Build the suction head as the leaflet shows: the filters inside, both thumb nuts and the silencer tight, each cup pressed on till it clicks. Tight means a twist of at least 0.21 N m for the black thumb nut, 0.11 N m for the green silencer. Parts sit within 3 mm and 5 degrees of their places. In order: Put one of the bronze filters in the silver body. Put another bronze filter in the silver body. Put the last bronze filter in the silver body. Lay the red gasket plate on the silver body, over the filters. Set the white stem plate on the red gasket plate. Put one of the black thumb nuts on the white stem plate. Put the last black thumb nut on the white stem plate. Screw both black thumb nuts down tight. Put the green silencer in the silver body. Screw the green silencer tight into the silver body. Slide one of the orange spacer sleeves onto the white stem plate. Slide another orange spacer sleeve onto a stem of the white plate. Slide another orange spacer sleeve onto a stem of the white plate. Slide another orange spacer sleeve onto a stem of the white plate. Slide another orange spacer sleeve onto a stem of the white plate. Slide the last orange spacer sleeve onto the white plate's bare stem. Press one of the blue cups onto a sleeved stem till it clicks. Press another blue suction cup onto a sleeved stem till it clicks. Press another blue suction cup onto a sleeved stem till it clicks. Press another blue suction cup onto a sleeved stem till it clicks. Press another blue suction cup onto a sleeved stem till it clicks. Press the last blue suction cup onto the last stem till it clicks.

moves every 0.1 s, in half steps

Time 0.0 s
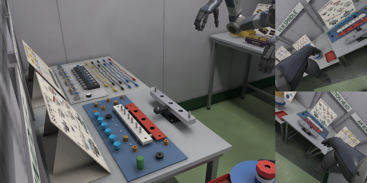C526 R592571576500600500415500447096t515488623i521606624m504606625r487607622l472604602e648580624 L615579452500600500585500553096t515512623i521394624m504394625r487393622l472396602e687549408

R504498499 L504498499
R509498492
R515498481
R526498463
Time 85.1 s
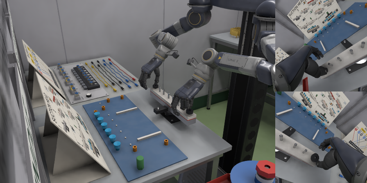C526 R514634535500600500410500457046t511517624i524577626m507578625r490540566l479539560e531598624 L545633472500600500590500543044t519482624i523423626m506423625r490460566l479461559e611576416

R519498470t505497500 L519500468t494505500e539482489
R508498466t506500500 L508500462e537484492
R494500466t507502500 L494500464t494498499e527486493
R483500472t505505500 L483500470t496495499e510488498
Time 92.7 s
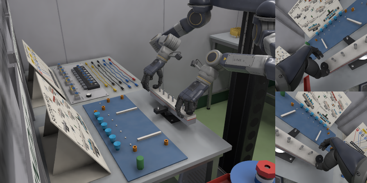C526 R517634531500600500410500457052t511510624i524577626m507578625r490540566l479539560e530602618 L547634468500600500591500542050t523489625i523423626m506423625r490460566l479461559e616572414

R483498472t507507500 L484500466t488495500
R473500482t504510500 L474500480t493492499
R469500497t501509499 L471500497t497493499
R474500513t499506500 L472498515t503498500e466498504
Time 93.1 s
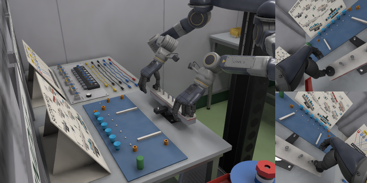C526 R512634526500600500410500457047t519516625i524577626m507578625r490540566l479539560e528602615 L543634463501600500590499543044t510483624i523423626m506423625r490460566l479461559e616571414

R476500524t498505500 L477498522t505501501
R485500533t496501500 L485496531t509500501
R496500537t495498500 L494496539t514498501
R510500535t495495500 L503496544t518497501
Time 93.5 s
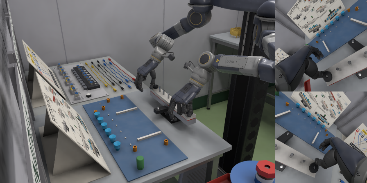C526 R508634531500600500410500457038t518525624i524577626m507578625r490540566l479539560e531601621 L540635465501600499591500542046t498484622i523423626m506423625r490460566l479461559e610571415

R519502531t495492500 L514496544t523498502
R528504524t494488501 L525498540t526502502
R536502510t498487501 L537502524t521512503
R537498492t500488501e489504486 L536502496t509513501
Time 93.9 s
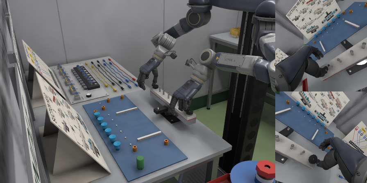C526 R513634536500600500409500457044t512519624i524577626m507578625r490540566l479539560e535601624 L543634472500600500591500542041t523480624i523423626m506423625r490460566l479461559e609573416

R529500479t501491501 L529500479t495505501e533488490
R516500473t502497500 L518502473t490501500e533484490
R509500478t502503500 L509500478t490499500
R515498504t502505500 L512498502t492497500
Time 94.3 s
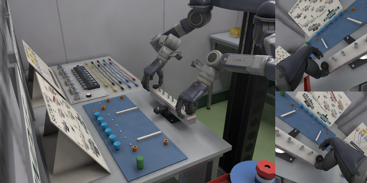C526 R517634531500600500410500457052t513511624i524577626m507578625r490540566l479539560e531603619 L548634467500600500590500543050t520488625i523423626m506423625r490460566l479461559e616571414

R523498527500494500500t502506500 L520496523498494500500t493495500
R516498524500464500500 L516498524500474500500t496496500
R508500509500432500500e515430577 L508500511500454500500t500499500
R503500504502416500500 L501500504500444500500
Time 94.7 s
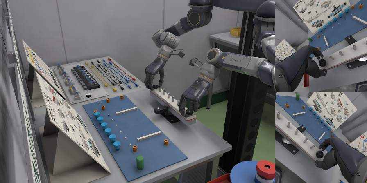C526 R520634535499600500424500435046t515516624i524577626m507578625r490540566l479539560e535595630 L551634471500600500581500559045t513483625i523423626m506423625r490460566l479461559e609578417

R500500502500420498500 L500500500498444500500t502501500e439546533
R500498500498450498500 L502500500498464500500
hold
Ri501497499
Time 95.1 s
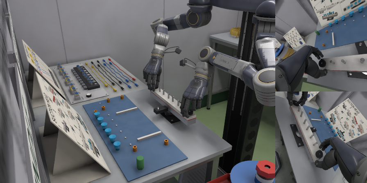C526 R519634535500600500454500411047t515517624i523580626m507578625r490540566l479539560e534582637 L550634471500600500562500578046t515484625i523423626m506423625r490460566l479461559e601585422

hold
R506498499i501496499
Ri501495499
Rt500504500i501500500m500495500 Lt500495500i500505500m500505500
hold
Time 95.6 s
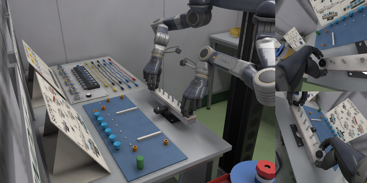C526 R519634535500600500453500412046t515517624i523580625m507577625r490540566l479539560e534582637 L550634471500600499563500578044t515483625i523424626m506424625r490460566l479461559e601584422

Rt500504500m500495500 Lt500495500i500506500m500505500
Rt500504500m500495500 Lt500495500i500506500m500505500
Rm500495500 Lt500495500i500506500m500505500
Rt500504500m500495500 Lt500495500i500506500m500505500
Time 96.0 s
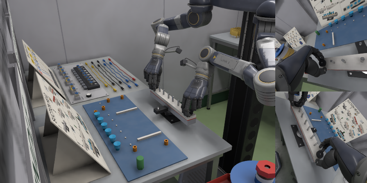C526 R520634535500600500454500411038t515522624i524581625m507569625r490540566l479539560e534582637 L551634471500600499563501578030t515477625i523432626m506431625r490460566l479461559e601584422

Rt500504500m500495500 Lt500495500i500506500m500505500
Rm500495500 Lt500495500i500506500m500505500
Rt500504500m499500500 Lt500499499i500501499m500505500
Rt500504500m500501500 L502500502t501491498i500505498m500502499
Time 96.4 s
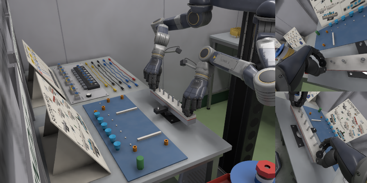C526 R520634535500600500454500411032t515526625i524581625m506567626r490540566l479539560e534582637 L550634471500600499563501578024t515475625i524435626m506436626r490460566l479461559e601584422

Rt500504500 Lt502477493i498512496m500508496r500500497l500500498
Rt500506498i499496500m500495498l500500499 Lt504465487i497518494m500514493
Rt501519494i499489499m499488496r500501498l500500497 Lt504464485i497520493m499517492r500500497l500500497
Rt503531487i498483497m499482492r500500497l501500497 Lt505465485i497521492r500500497
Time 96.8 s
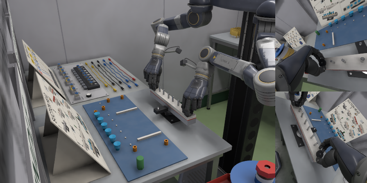C526 R520634535500600500454500411025t516530624i523573625m506565625r490540565l478539558e534582637 L551634471500600499563500578020t514471624i524436626m505437625r490460563l479460557e601584422

R502498500500508500500t502525491i499490499m499486495 L500498500500508500500r500500497l501500498
R502498498498522500500t502525490i499495499m500486494r500500497l501501497 L502498500500522500500r500500497l501499498
R501498496498532502500t502527489i500495499m500484494r500500497 L502498500500532500500r500500497l500499498
R501498496500536502500t504530486i499493498m500483492 L502498502502536500500e535466480
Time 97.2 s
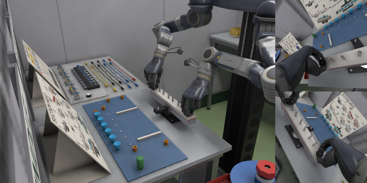C526 R520634535500600500439500421020t514531623i523568624m507565625r490540561l479540555e536587636 L551634471500600499575500566019t517471624i523436626m504438624r491460560l479460554e605581419

R501498496500538500500r500500497l500500498 L500500502502538500500m501514493r500499497l500500498
R500498498498538500500l500500498 L500500502500538500500
R500498498498538500500t508531487i499495499r500501497l500500498 L501500504500536500500t499465485m501512494l500499498
R500498498500538500500t510530487l500501498 L501500506502538502500t496465485i497522492r499499499e540462487
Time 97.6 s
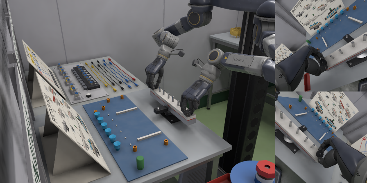C526 R520634535500600500420500440019t509532623i523567624m507565625r491541558l479540552e536596630 L551634470500600499590500544018t522471624i523435626m505440624r491459557l479459552e613574415

R500498498500538500500 L501500506502538500500
R500498498500538500500t513531487m498482492r499501499e486528456 L501498506500538500500t493466485r499499499l500499499
R500498500500538500500 L501500506500538500500
R500498500500538500500t515531486r499501499l500501499 L499500508502540500500t489466485i499524491m501509495r500498499
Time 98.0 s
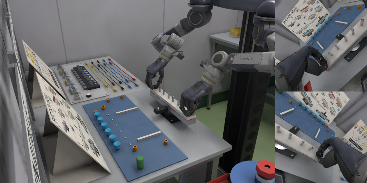C526 R520634535500600500407500464019t509532623i523567624m507565625r490541557l478541551e534603621 L551634470500600499598500518017t526470624i521434626m505442624r490458556l478458551e621566413

R500498500500534500500 L499500508502534500500
R500498500500524500500 L502500510502524500500t486466485
R500498498498516500500t517531486r500501499 L502500510502518500500t485466484
R501496496498514500500i499493498m499485493 L500500510500516500500
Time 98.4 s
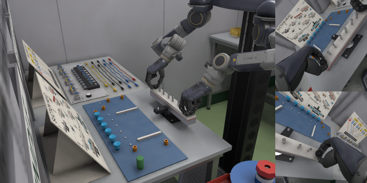C526 R520634536500600501402500479016t511533623i522568624m506560623r490542556l478542551e533607615 L551634470500600499600500503017t524470624i524435626m505441624r490457556l478458551e626560412

R501496492498512500500m499489495r500501500 L500500510500516500500t484466484i497522491
R500496490498512500500 L500500510502518500500
R500496490498514502500 L502500510502518500500
R498496490498514502500t515529487i499491498m501491496 L502500510502516500500
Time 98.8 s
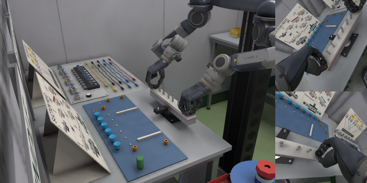C526 R520634536500600501401500489015t510534622i523568624m505559623r490543556l478542550e533609611 L551634470500600499600500494017t523470624i524435626m505441624r490457556l478458551e626556413

R498496490498512500500t516529486 L502500510502516500500
R498496490498512500500t517529486m500491496 L502500510502516500500
R500496490496512501500t508528487i499495498m499489494 L502500510502516500500
R500496490496514501500 L502500510502518500500
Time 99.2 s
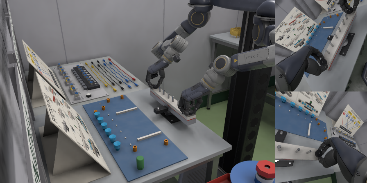C526 R520634536500600501400500497014t508535622i523567624m505559623r490543556l478542550e533611608 L550634470500600499599500485017t523470624i524434626m505441624r490457556l478458551e627552413

R498496490498510500500i499494498m500489495 L502500510502516500500
R499496492t512531487i499489498m500484494
hold
Rt514531486
hold
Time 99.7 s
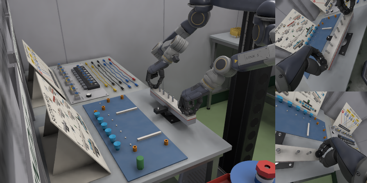C526 R520634536500600501400500501012t506535622i523566624m504558624r490543556l478542550e533612606 L550634469500600500598500482017t524470624i524434626m505442623r490457556l478458551e626550413

hold
Rt508517495i500495499m501492497 Lt492482494i499512497m501504498
Rt499500500i499500500m500500501 Lt500501500i500501500m500501500
Rt500499500i500502500m500501500 Lt500501500i500498500m500498500
R501498494498500500500t501498500i500503500m499503500 Lt499502500i500497500m500497500
Rt502498499i500504500m500503499e493498495 Lt498503500i500496500m500495500
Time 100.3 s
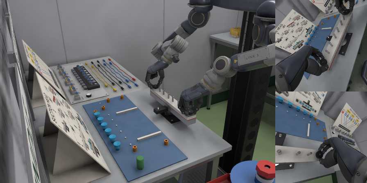C526 R520634535500600501400500501019t503531622i523568624m503561625r490543556l478542550e533612606 L550634469500600500598500481021t526472624i524432626m504441623r490457556l478458551e626550413

Rt506491501i500509501m500510500r500499502l500499501 Lt495508500i500492500m501488501r500501502l500501501
Rt510487502i501510501m502515500r500497503l501498505 Lt492511500i500489500m501483501r500504504l501502505
R502498502t513487502i501506501r500498506l500498504 Lt493507500i500490499m502486501r500501505l500501503
Rt507494501i501500500m502505500r500499504l501498506 Lt495503500i500495499m501494501r500501503l501502505
